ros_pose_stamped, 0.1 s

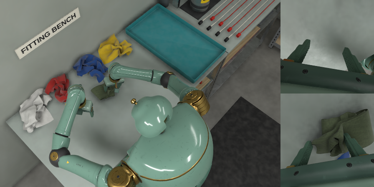R 619 -127 789, 18 9 -98, 39 91 15, 76. L 543 137 934, 0 0 -100, -82 -58 0, 80. Base. Camera -127 427 2330, 34 -36 -87, -73 -69 1
right_pose: {position: {x: 0.6190, y: -0.1271, z: 0.7894}, orientation: {x: 0.205, y: 0.974, z: 0.061, w: 0.081}}
right_gripper: {position: 0.0757}
left_pose: {position: {x: 0.5434, y: 0.1371, z: 0.9337}, orientation: {x: 0.888, y: -0.460, z: 0.002, w: 0.002}}
left_gripper: {position: 0.0797}
base: {forward: 0.0000, left: 0.0000, turn_left: 0.000}

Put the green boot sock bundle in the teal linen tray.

right_pose: {position: {x: 0.6194, y: -0.1269, z: 0.7869}, orientation: {x: 0.205, y: 0.973, z: 0.061, w: 0.081}}
left_pose: {position: {x: 0.5433, y: 0.1371, z: 0.9339}, orientation: {x: 0.888, y: -0.460, z: 0.002, w: 0.002}}
base: {forward: 0.0001, left: 0.0000, turn_left: 0.000}
